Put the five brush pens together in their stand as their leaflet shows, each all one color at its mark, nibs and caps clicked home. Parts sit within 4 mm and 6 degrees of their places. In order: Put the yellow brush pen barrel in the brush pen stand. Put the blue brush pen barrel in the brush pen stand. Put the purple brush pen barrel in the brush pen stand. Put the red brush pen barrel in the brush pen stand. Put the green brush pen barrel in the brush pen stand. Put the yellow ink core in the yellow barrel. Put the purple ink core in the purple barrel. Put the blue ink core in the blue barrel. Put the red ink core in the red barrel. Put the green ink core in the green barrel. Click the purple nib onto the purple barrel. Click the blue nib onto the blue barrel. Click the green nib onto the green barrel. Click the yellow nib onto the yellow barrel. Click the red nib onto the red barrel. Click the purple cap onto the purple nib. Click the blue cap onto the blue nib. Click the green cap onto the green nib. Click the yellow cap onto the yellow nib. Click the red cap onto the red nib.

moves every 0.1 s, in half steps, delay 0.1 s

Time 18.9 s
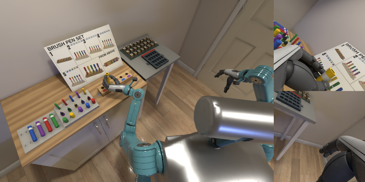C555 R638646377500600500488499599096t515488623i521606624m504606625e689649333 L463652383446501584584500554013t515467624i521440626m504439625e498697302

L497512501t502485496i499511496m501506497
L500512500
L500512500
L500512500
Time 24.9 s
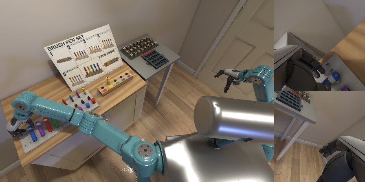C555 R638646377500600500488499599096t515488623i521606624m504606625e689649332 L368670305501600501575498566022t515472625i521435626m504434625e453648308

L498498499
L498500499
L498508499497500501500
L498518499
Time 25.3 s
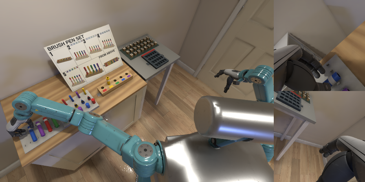C555 R638646377500600500488500599096t515488623i521606624m504606625e689649333 L368669305500600501575500566022t515472625i521435626m504434625e453649308

L498526499
L500528500t500498500i500502500m500501500
L500522500t500494500i500506500m500505500
L500514500i500506500
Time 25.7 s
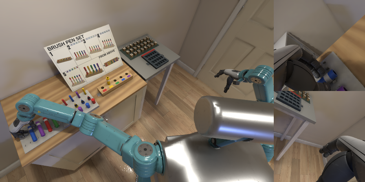C555 R638646377500600500488500599096t515488623i521606624m504606625e689649333 L368675305500600500575500566021t515471625i521436626m504435625e454651308

L500506500t500497500i500506500m500505500
Lt500500499i500501499m500505500
Lt500495499i500503499m500501500
Lt501488497i500506498m500501499
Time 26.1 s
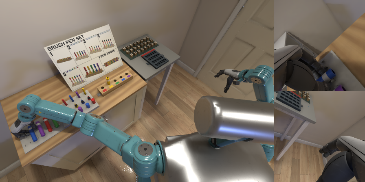C555 R638646377500600500488499599096t515488623i521606624m504606625e689649333 L368676305500600500575500566015t515470625i521440626m504440626e454653307

Lt501482495i499510497m500502498
Lt501481494i499512496m500504498
Lm500505498
L498492499
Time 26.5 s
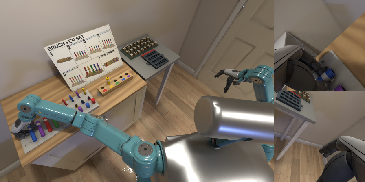C555 R638646377500600500488500599096t515488623i521606624m504606625e689649333 L368676305500600500575500566013t515467625i521440626m504439625e454653307

L500478500
L510458503501502503500
L520440509506502506500
L543434522513502510500
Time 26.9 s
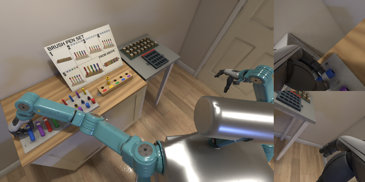C555 R638646377500600500488500599096t515488623i521606624m504606625e689649333 L369670306498600500576501565013t515467625i521440626m504439625e454651308

L567438533521502516500
L583444540524502518500
L587448542526502519500
L588460547526502519500e568522554
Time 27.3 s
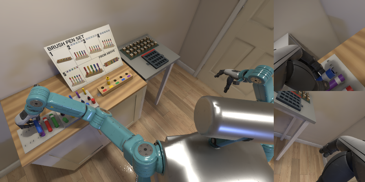C555 R638646377500600500488500599096t515488623i521606624m504606625e689649333 L380658312488598514577500564013t515467625i521440626m504439625e462655317

L590474552527502517500e585516561
L592484556525502516500e591520555
L591488558524502518500
L591492558526502519500e584542522
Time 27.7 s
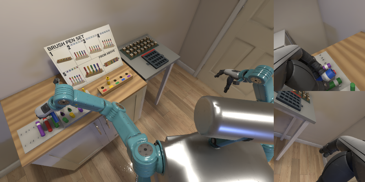C555 R638646377500600500488500599096t515488623i521606624m504606625e689649333 L401650325473590535578499563013t514467625i521440626m504439625e479660328

L590492560527504517500e584544510
L590492560525504516500
L590490560526502519500e590542500
L591492558526502519500e567558478
